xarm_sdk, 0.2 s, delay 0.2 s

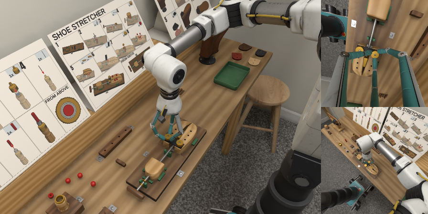R 423 -21 68, 0 0 -100, 95 -31 0, 18, tips 0 -14 198, 16 7 199, -12 8 199. Base. Camera 125 551 835, 36 -62 -69, -87 -50 0
arm.set_servo_cartesian([422.8, -21.1, 68.1, -179.7, 0.0, 71.7])
arm.set_gripper_position(88)
arm.move_thumb(0.0, -14.3, 198.2)
arm.move_index(15.8, 6.7, 198.9)
arm.move_middle(-12.3, 8.2, 198.7)
base.move(0.0, 0.0, 0.0)

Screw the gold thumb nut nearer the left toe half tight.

arm.set_servo_cartesian([423.2, -21.0, 69.2, -179.9, 0.2, 12.4])
arm.set_gripper_position(15)
arm.move_thumb(0.0, 1.0, 192.1)
arm.move_index(-11.2, -2.3, 187.9)
arm.move_middle(8.8, -6.3, 188.7)
